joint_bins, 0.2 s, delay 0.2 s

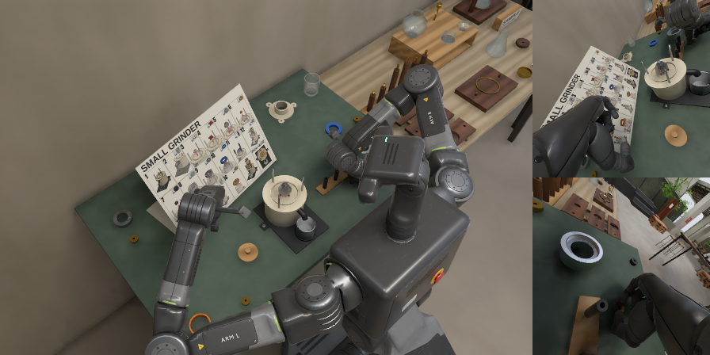R joints 106 42 -125 126 -89 98 18, 307 -267 803, 0 0 -100, -44 -90 0, 7, tips 18 31 107, 18 61 108, 7 43 66, -10 41 58, -21 40 53. L joints 77 68 -48 124 92 -77 9, 409 222 1002, 0 0 -100, -70 71 0, 30, tips 16 -16 107, 16 -78 108, 6 -44 74, -10 -40 66, -21 -39 60. Torso joints 229. Base. Camera -160 529 2078, 44 -37 -82, -65 -76 -1

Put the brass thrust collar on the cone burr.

137 111 139 124 145 134 126 0 128 128 128 128 128 128 128 129 128 128 128 128 128 129 128 126 128 127 128 127 129 128 81 128 128 128 128 128 128 128 128 128 128 128 128 128 128 128 130 128 128 128
